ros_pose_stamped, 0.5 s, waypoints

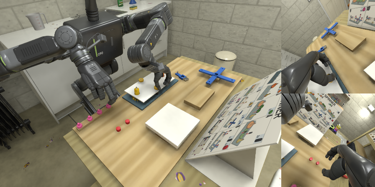R 484 -268 164, 0 0 -100, 100 -1 0, 37, tips 15 21 125, 23 73 126, 6 72 125, -10 40 66, -22 39 60. L 518 10 69, 0 0 -100, -16 -99 0, 33, tips 22 -25 124, 23 -73 125, 6 -73 125, -10 -40 66, -22 -39 59. Base. Camera 879 -467 519, -57 52 -64, 72 69 -8
right_pose: {position: {x: 0.4842, y: -0.2682, z: 0.1643}, orientation: {x: -0.710, y: -0.704, z: 0.000, w: 0.000}}
right_gripper: {position: 0.0369}
right_thumb: {thumb_x: 0.0147, thumb_y: 0.0210, thumb_z: 0.1246}
right_index: {index_x: 0.0233, index_y: 0.0733, index_z: 0.1257}
right_middle: {middle_x: 0.0057, middle_y: 0.0725, middle_z: 0.1251}
right_ring: {ring_x: -0.0097, ring_y: 0.0400, ring_z: 0.0657}
right_little: {little_x: -0.0217, little_y: 0.0391, little_z: 0.0599}
left_pose: {position: {x: 0.5175, y: 0.0104, z: 0.0686}, orientation: {x: 0.997, y: -0.081, z: 0.002, w: 0.000}}
left_gripper: {position: 0.0327}
left_thumb: {thumb_x: 0.0222, thumb_y: -0.0253, thumb_z: 0.1236}
left_index: {index_x: 0.0234, index_y: -0.0730, index_z: 0.1253}
left_middle: {middle_x: 0.0063, middle_y: -0.0730, middle_z: 0.1254}
left_ring: {ring_x: -0.0098, ring_y: -0.0400, ring_z: 0.0661}
left_little: {little_x: -0.0216, little_y: -0.0390, little_z: 0.0592}
base: {forward: 0.0000, left: 0.0000, turn_left: 0.000}

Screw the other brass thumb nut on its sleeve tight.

right_pose: {position: {x: 0.4837, y: -0.2681, z: 0.1650}, orientation: {x: -0.710, y: -0.704, z: 0.000, w: 0.000}}
right_gripper: {position: 0.0370}
right_ring: {ring_x: -0.0097, ring_y: 0.0400, ring_z: 0.0658}
right_little: {little_x: -0.0216, little_y: 0.0391, little_z: 0.0600}
left_pose: {position: {x: 0.4919, y: 0.0204, z: 0.0685}, orientation: {x: 0.996, y: -0.085, z: 0.001, w: 0.001}}
left_gripper: {position: 0.0425}
left_thumb: {thumb_x: 0.0117, thumb_y: -0.0161, thumb_z: 0.1249}
left_index: {index_x: 0.0234, index_y: -0.0727, index_z: 0.1253}
left_middle: {middle_x: 0.0063, middle_y: -0.0735, middle_z: 0.1253}
left_ring: {ring_x: -0.0100, ring_y: -0.0394, ring_z: 0.0647}
left_little: {little_x: -0.0214, little_y: -0.0390, little_z: 0.0592}
base: {forward: -0.0003, left: -0.0001, turn_left: 0.000}
